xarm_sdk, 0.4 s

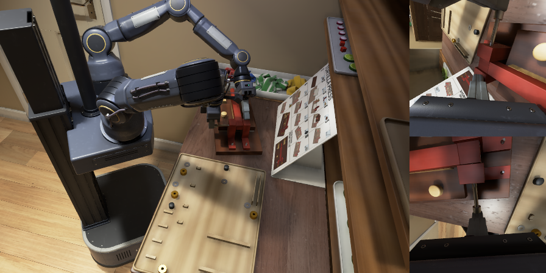R 375 -201 851, 3 8 -100, -36 -93 -9, 0. L 505 -235 881, -19 -75 -63, 16 62 -77, 0. Base. Camera 1 -945 1601, 30 65 -70, 92 -39 3
right.set_servo_cartesian([374.7, -201.3, 851.4, -174.9, 0.0, -21.1])
right.set_gripper_position(0)
left.set_servo_cartesian([505.4, -234.8, 880.6, -129.4, 0.1, 165.9])
left.set_gripper_position(0)
base.move(0.0, 0.0, 0.0)

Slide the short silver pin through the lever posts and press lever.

right.set_servo_cartesian([385.3, -205.0, 852.0, -174.9, 0.1, -21.1])
left.set_servo_cartesian([504.9, -235.4, 875.0, -129.9, 0.2, 165.9])
left.set_gripper_position(3)
base.move(0.1, 0.0, 0.0)
